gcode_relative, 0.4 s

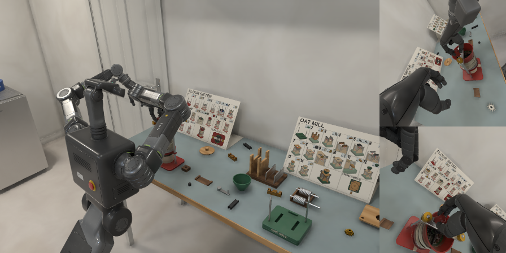R 452 165 263, 5 -3 -100, 100 -1 5, 14, tips 14 31 124, 24 59 125, 6 60 125, -10 43 56, -22 42 51. L 456 345 306, 0 0 -100, -56 83 0, 36, tips 15 -21 125, 24 -72 126, 6 -72 125, -10 -40 66, -21 -39 60. Base. Camera -492 -1056 991, 62 64 -46, 70 -71 -6

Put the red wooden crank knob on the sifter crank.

T1 G91 G1 X0.0 Y0.3 Z-5.2 A0.0 B0.0 C0.0 S0.0
T2 G91 G1 X0.0 Y0.0 Z0.0 A0.0 B0.0 C0.0 S36.4
